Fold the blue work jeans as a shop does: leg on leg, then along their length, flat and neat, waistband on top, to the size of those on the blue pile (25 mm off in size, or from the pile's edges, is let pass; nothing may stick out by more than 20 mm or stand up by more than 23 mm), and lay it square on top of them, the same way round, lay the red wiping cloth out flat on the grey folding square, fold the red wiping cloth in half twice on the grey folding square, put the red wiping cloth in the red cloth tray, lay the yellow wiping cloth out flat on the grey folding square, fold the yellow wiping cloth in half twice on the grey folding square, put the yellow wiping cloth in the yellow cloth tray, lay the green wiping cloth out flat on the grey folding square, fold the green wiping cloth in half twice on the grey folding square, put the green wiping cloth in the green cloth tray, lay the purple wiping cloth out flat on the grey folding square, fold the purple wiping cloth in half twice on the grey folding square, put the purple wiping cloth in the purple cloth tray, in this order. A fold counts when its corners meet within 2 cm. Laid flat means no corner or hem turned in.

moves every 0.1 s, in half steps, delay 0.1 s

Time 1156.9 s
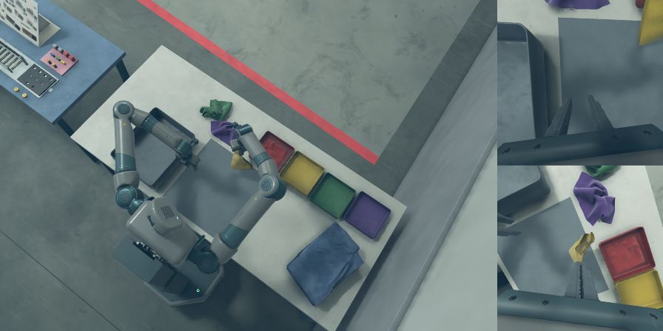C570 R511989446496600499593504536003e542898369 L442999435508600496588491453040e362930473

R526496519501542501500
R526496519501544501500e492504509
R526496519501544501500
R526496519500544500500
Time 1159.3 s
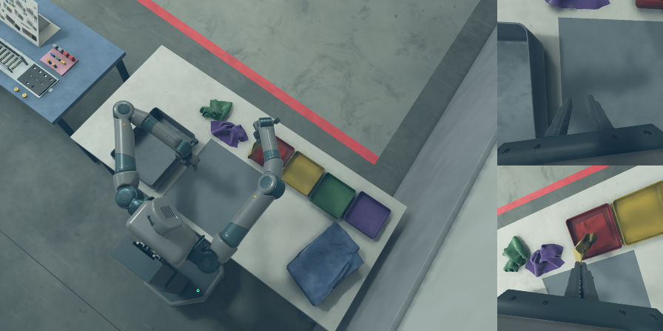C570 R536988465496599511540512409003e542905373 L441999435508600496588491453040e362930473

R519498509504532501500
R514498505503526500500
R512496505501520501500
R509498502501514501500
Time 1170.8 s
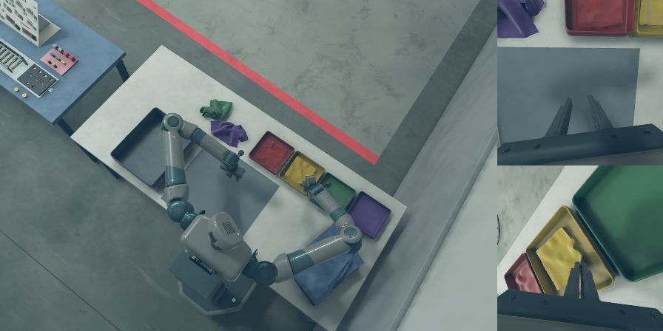C570 R606999422492588546515547413009e636938321 L502999420508600496588491453040e423930458

R500502492497500500505
R500502492496500499500
R500502492493500499500
R500500494491500498500
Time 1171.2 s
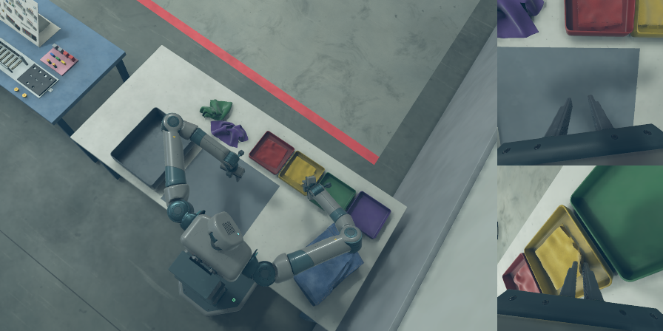C570 R607999421492589545515545412014e636938321 L502999420508600496588491453040e423930458

R500500494489500498500
R497498494481500497500
R498498493477500495504
R498498493474500496500
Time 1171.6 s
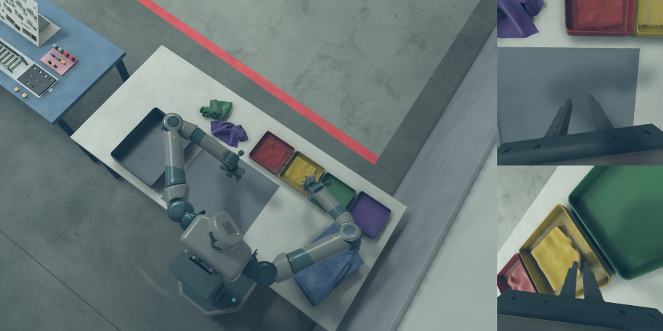C570 R607999420494592538515539409014e635936324 L502999420508600496588491453040e423930458

R500500492474500496500
R501502490474500496500
R501500490474500496500
R502500491474500496500e472492548
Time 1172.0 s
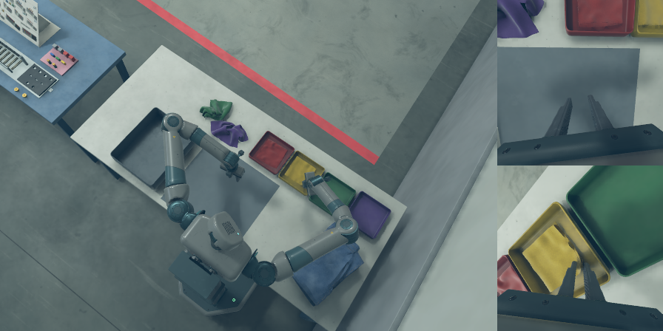C570 R607999419496597525516526405018e632934330 L502999420508600496588491453040e423930458

R500500492476500494500
R500500492477500495500
R500500492477500495500
R501500490480500495500
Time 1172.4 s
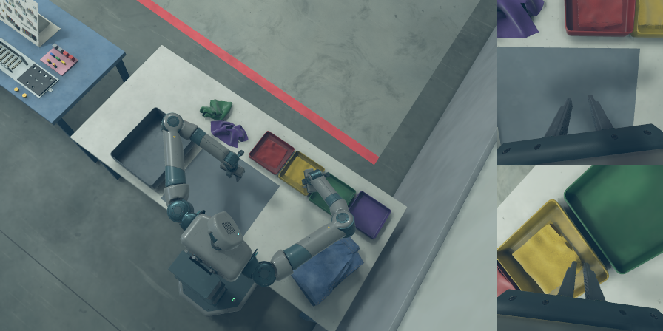C570 R607999418498599512516513402018e628933337 L502999420508600496588491453040e423930458

R501500490481500497503
R501500487484500496500
R501498487484500496495
R501498487486500498500
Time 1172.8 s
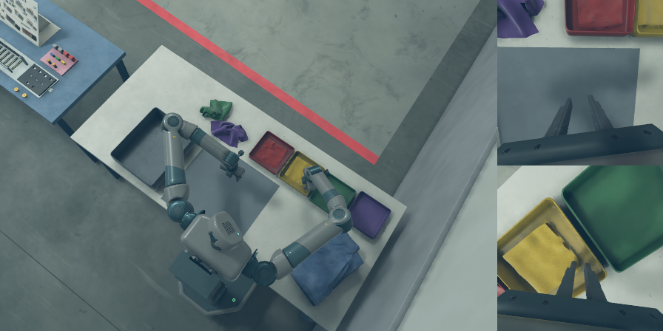C570 R607999417500600502516502401021e625933342 L502999420508600496588491453040e423930458

R501498487489500498500
R502500489491500498500
R501502487493500499500
R502502489
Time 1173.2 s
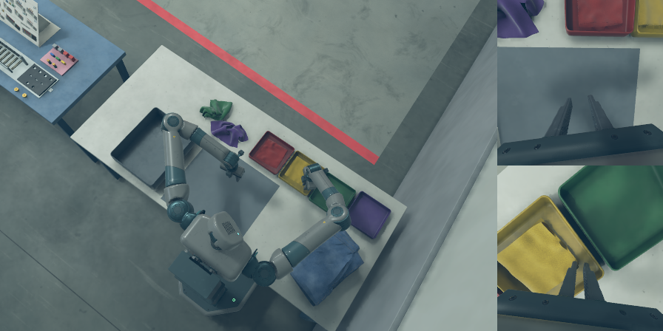C570 R607999415501600496516496401016e623933345 L502999420508600496588491453040e423930458

R502500489497500500497
R502500489499500499507
R501498487499500499500
R501496487
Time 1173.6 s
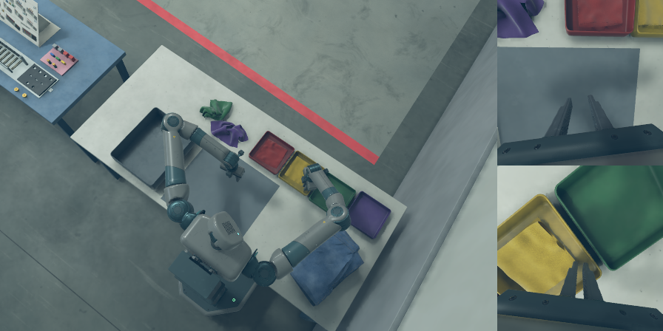C570 R608999414501600494516494402013e623934345 L502999420508600496588491453040e423930458

R501492490500500500500
R501482493504500501500
R501468496507500501504
R500456497510500501500e512472478
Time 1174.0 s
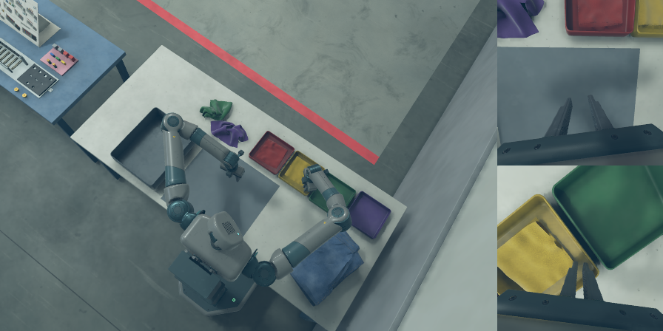C570 R608999413501600495516495401017e624933344 L502999420508600496588491453040e423930458

R501446496511500502500
R500440492511500502500
R502432486511500502508
R502426480511500502500
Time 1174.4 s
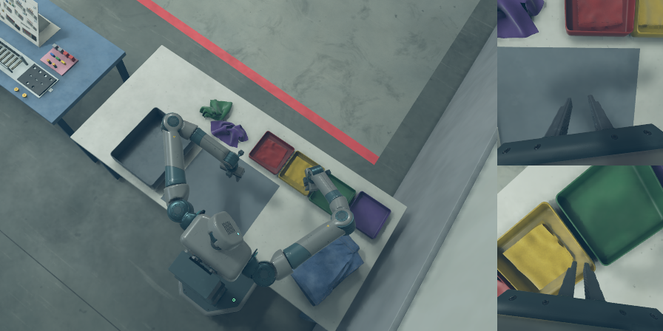C570 R608999412500600501516501401025e626927339 L502999420508600496588491453040e423930458

R503424476509500502505e518454451
R503432476509500502500
R502446480
R502466486
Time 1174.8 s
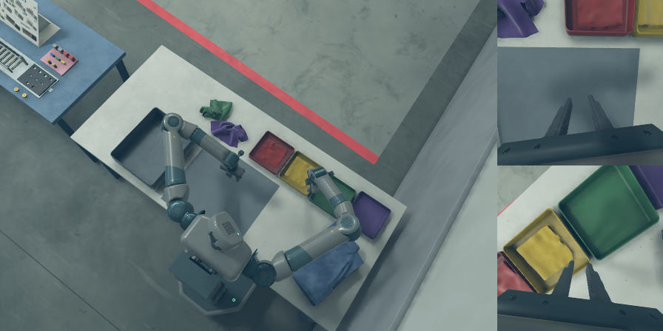C570 R609999409500600506516506402030e629920331 L502999420508600496588491453040e423930458

R500482492
hold
hold
hold
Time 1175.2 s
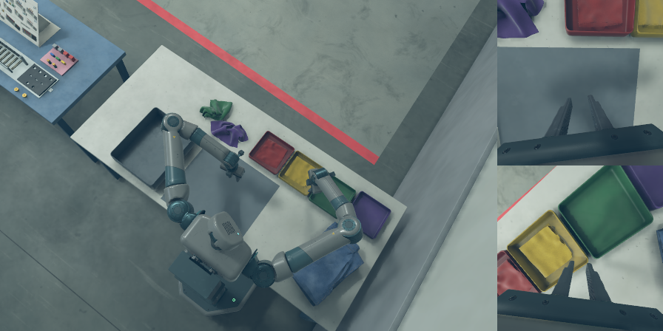C570 R609999408499600507516507402030e630918328 L502999420508600496588491453040e423930458

R499496501500498500500 L500496500
R499496507500494500504 L501494501
R499496516500488497500 L502490507501502501500
R501498525498482496500 L503484511
R502498534498474493500 L505480518501504501500
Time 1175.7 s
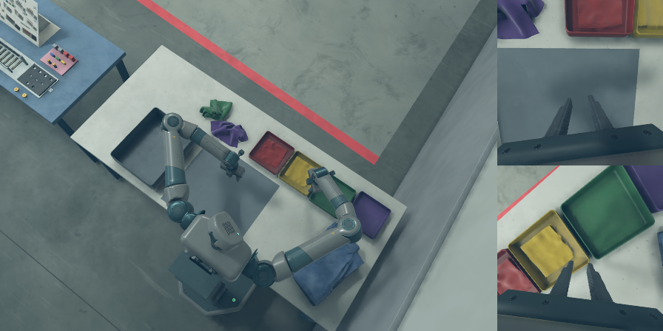C570 R609999409499600507520507402034e630918329 L502999420507600496588492453040e423930458

R502496542498468493500 L507476522501504501500
R504496549498464493500 L508472527502504504500
R504496555497460492500 L510468531502504504500
R506494562497458492500e463514561 L511466532503504506500
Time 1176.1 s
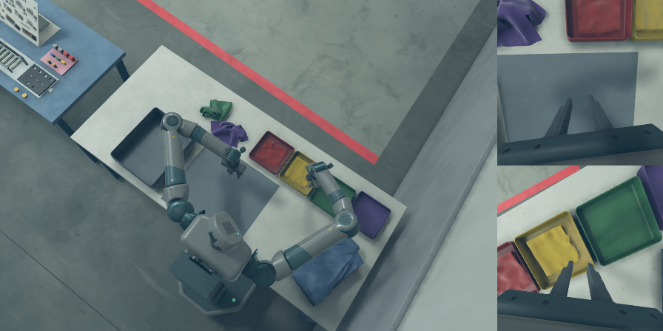C570 R610999416502600505536504407034e627920334 L503999424506600497587493451040e423928457

R506492565497454489500 L513466533
R507492566497454489500 L511464535503506506500
R507492566497452489500 L511464535
R506494565498454490500 L511464535502506504500
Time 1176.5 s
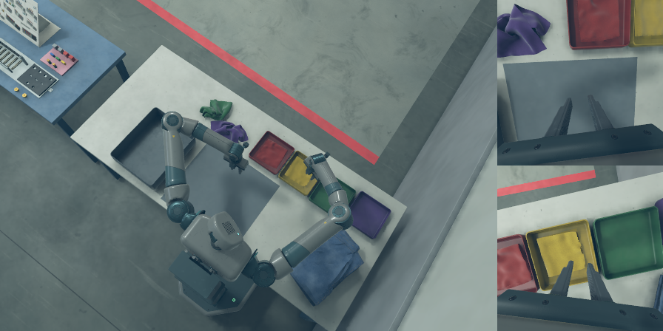C570 R611999426506600504558500418034e622921344 L505999430503600498586496449040e424925457

R504494564498454490504 L511464535503506503500
R503492559498458490500 L511466532503506503500
R504492552498462490500 L510468528503504503500e515478498
R504494547498466493500 L510472525503504503500
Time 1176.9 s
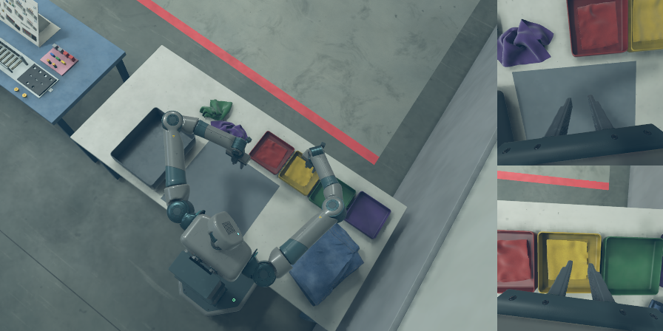C570 R612999437509599504576495435038e616925352 L507999435502600499584498446040e425922457

R505496539500472494500 L508476521503502503500
R504500528500478494500 L506482514
R501500520500484494500 L505488510501502501500
R502498510500492497503
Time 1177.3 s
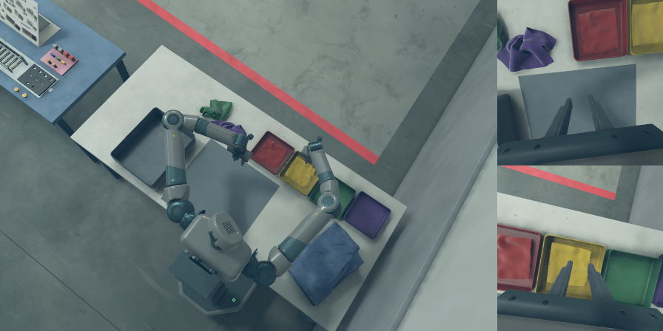C570 R613999443512599505584492447038e611927357 L508999439500600500584500445040e426919456

hold
R500496500500498500495
hold
hold
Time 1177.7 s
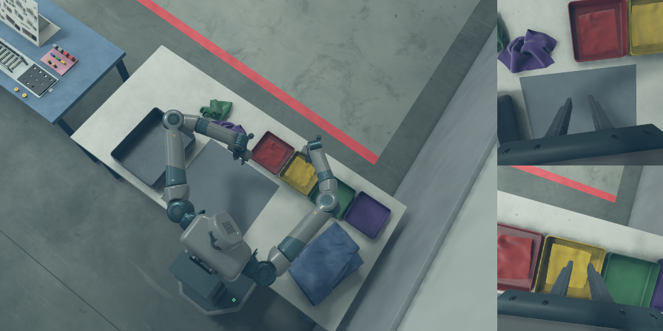C570 R613999444513599505586491449036e610928359 L508999440500600500583500445040e426919456

R500498497
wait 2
B500501500
B500506500
B500512500
B500519500
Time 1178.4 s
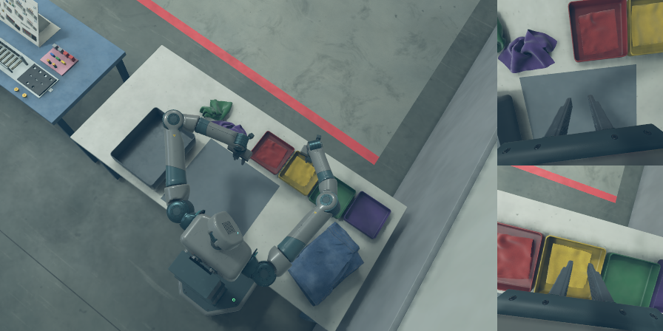C570 R612999444512599505586492450036e609928359 L508999440500600500583500445040e425919457

B500525500
B500532500
B500537500
B501543500
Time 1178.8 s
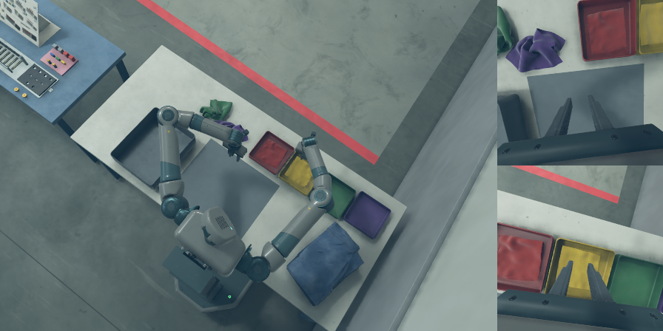C570 R604999450512599505586492450036e601928365 L500999446500600500583500445040e418919462

B501548500
B500553500
B500557500
B500562500
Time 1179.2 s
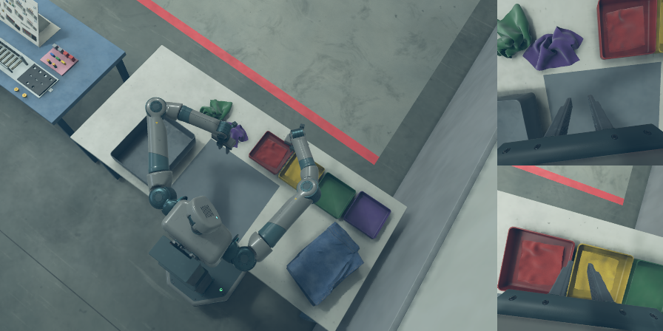C570 R588999462512599505586492450036e586928377 L484999457500600500583500445040e402919474

B501566500
B500569500
B501571500
B500573500
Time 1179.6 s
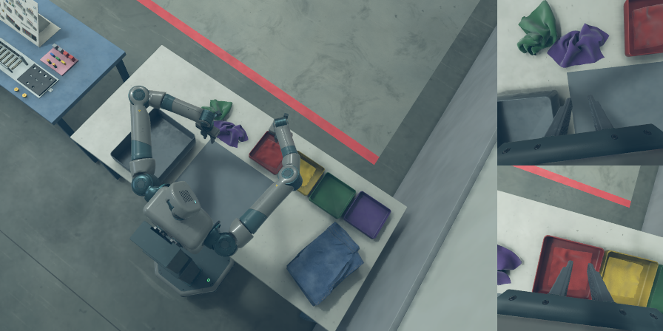C570 R566999478513599505586491450036e564928393 L462999473500600500583500445040e380919490

B501575500
B500576500
B501576500
B500576500
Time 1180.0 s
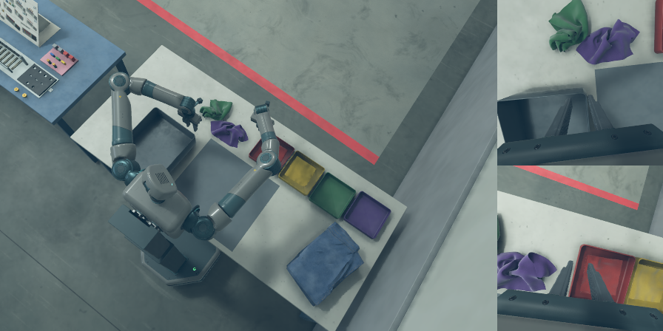C570 R541999496513599505586491450036e538928411 L437999492500600500583500445040e355919508

B500576500
B500574500
B501572500
B501570500
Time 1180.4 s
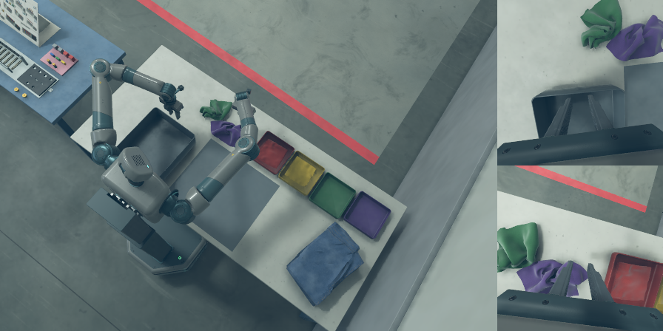C570 R515999515513599505586491450036e513928429 L411999510500600500583500445040e329919527

B500567500
B500563500
B500559500
B501555500
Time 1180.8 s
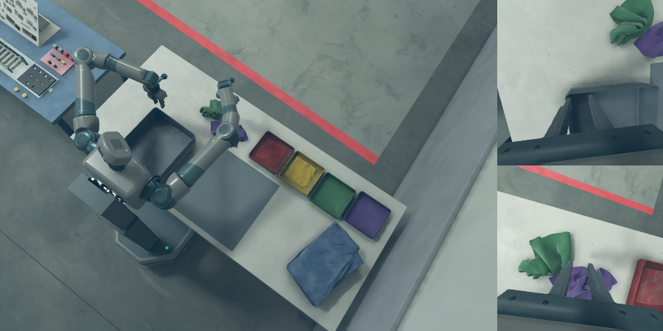C570 R492999531513599504586491450036e490928446 L388999527500600500583500445040e306919543

B500550500
B500545500
B500540500
B501534500
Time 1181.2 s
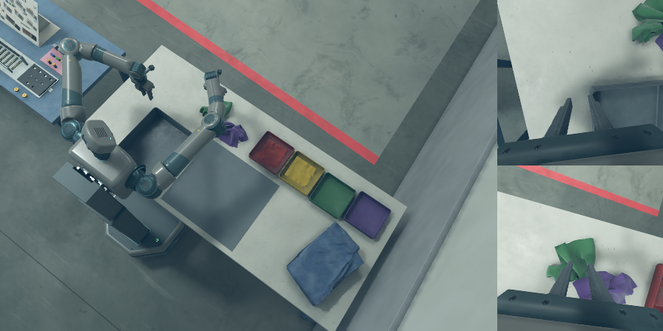C570 R475999544513599504586491450036e473928458 L371999540500600500583500445040e289919556

B500528500
B500521500
B500515500
B500508500
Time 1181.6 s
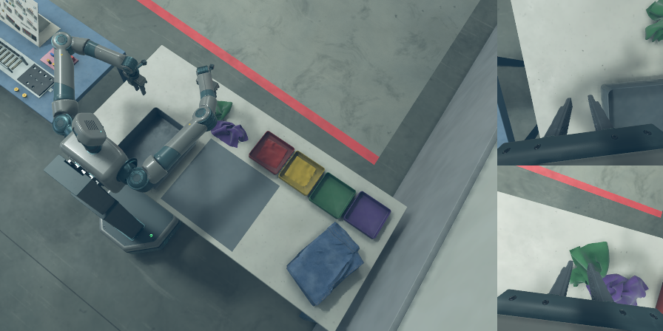C570 R465999551513599504586491450036e463928466 L361999547500600500583500445040e279919563

hold
hold
R499506501503504503497
R495514509504508504490
